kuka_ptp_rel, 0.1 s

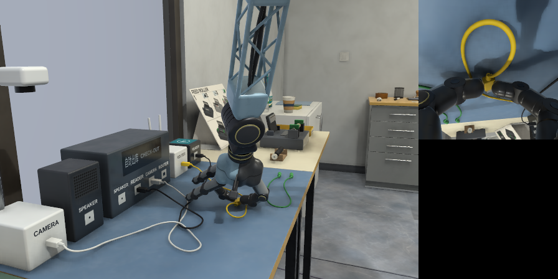R joints -18 65 -33 113 -14 5 26, 629 -240 16, 5 -51 -86, 98 -13 14, 9, tips 0 -18 158, 30 125 157, 0 15 159, -30 125 157. Torso joints 606. Camera 603 678 382, 11 -97 -21, -99 -11 -1

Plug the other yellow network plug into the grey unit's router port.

PTP_REL {A1 0.46, A2 -0.30, A3 0.42, A4 -0.18, A5 -0.59, A6 0.63, A7 0.02}
GRIP(11.4)
